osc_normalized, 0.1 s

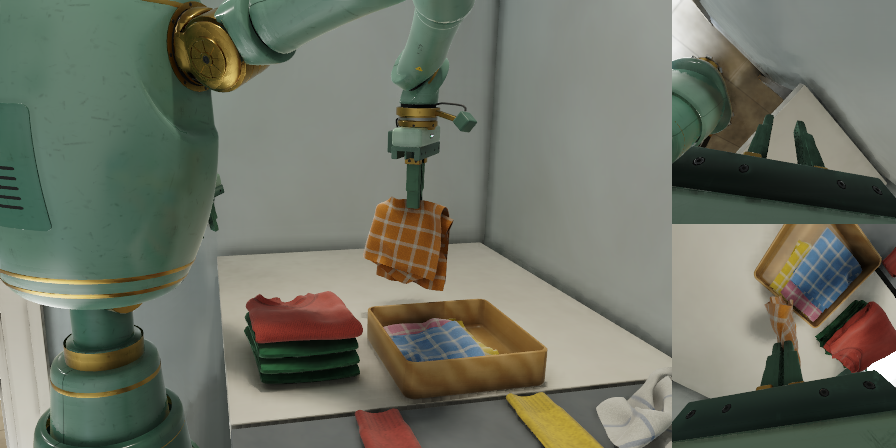R 278 -438 1023, 0 0 -100, -100 -5 0, 3. L 374 88 887, 31 0 -95, 91 -30 29, 30. Base. Camera -654 -786 1222, 86 46 -24, 47 -88 1

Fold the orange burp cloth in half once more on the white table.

[0.025, 0.027, -0.016, -0.001, 0.002, 0.095, 0.92, 0.000, 0.000, 0.000, 0.000, 0.000, 0.000, 0.46, 0.000, 0.000, 0.000]
